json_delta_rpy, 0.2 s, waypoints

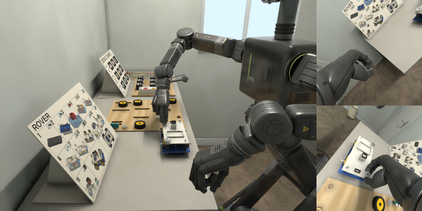R 417 -152 85, 0 0 -100, 31 95 0, 16, tips 14 31 124, 23 62 126, 6 61 125, -10 41 57, -22 41 51. L 429 382 151, 0 0 -100, -91 42 0, 5, tips 15 -37 124, 24 -56 125, 6 -57 125, -10 -40 66, -22 -39 60. Base. Camera 641 809 551, -18 -91 -38, -98 20 0

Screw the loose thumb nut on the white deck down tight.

{"right": {"position": {"x": -2.9, "y": 0.5, "z": -0.8}, "rotation": {"roll": -0.1, "pitch": 0.0, "yaw": -13.5}, "grip": 0.02, "thumb": {"thumb_x": 2.8, "thumb_y": 12.1, "thumb_z": -3.2}, "index": {"index_x": -1.0, "index_y": -7.0, "index_z": -3.0}, "middle": {"middle_x": -0.1, "middle_y": -7.3, "middle_z": -3.0}, "ring": {"ring_x": -0.3, "ring_y": 0.3, "ring_z": -0.3}, "little": {"little_x": 0.0, "little_y": 1.0, "little_z": -1.0}}, "left": {"position": {"x": 0.2, "y": -0.1, "z": 0.5}, "rotation": {"roll": 0.0, "pitch": -0.1, "yaw": 0.0}, "thumb": {"thumb_x": 0.0, "thumb_y": 0.6, "thumb_z": 0.3}, "index": {"index_x": 0.0, "index_y": 0.5, "index_z": -0.4}, "middle": {"middle_x": -0.7, "middle_y": 0.6, "middle_z": 0.3}, "ring": {"ring_x": -0.1, "ring_y": 0.1, "ring_z": 0.4}, "little": {"little_x": 0.2, "little_y": -0.1, "little_z": 0.1}}}
